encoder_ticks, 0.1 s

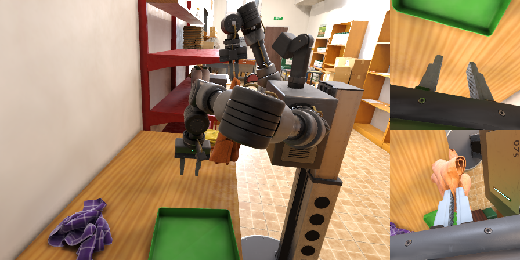R joints 154 9 -94 103 -73 72 103, 293 -38 1274, -17 0 -99, -99 0 17, 7. L joints 121 55 -108 131 -71 15 88, 428 290 996, 9 -19 -98, 98 18 6, 40. Torso joints 684. Base. Camera 341 978 1414, 10 -93 -36, -99 -12 4
3801,2149,973,3218,1215,2872,3220,7,3422,2671,815,3535,1235,2223,3047,40,684,0,0,2048

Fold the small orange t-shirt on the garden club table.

3801,2149,973,3217,1215,2872,3220,7,3422,2671,815,3535,1235,2223,3047,40,684,0,0,2048
